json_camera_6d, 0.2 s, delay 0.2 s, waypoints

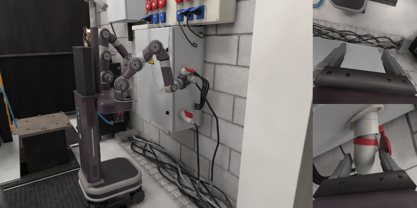R 237 -190 1619, 66 -38 65, 3 -85 -53, 70. L -235 -183 1969, 4 96 29, -51 -23 83, 94. Camera 1271, -2 -96 -28
{"right": {"position": [0.237, -0.190, 1.619], "rotation": [-0.750, -0.366, 0.551, 0.026, -0.849, -0.528], "gripper": 0.070}, "left": {"position": [-0.235, -0.183, 1.969], "rotation": [-0.858, 0.178, -0.481, -0.512, -0.227, 0.829], "gripper": 0.094}}

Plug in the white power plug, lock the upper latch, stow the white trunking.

{"right": {"position": [0.243, -0.184, 1.612], "rotation": [-0.751, -0.368, 0.549, 0.028, -0.847, -0.531], "gripper": 0.071}, "left": {"position": [-0.235, -0.183, 1.969], "rotation": [-0.858, 0.176, -0.482, -0.512, -0.229, 0.828], "gripper": 0.094}}
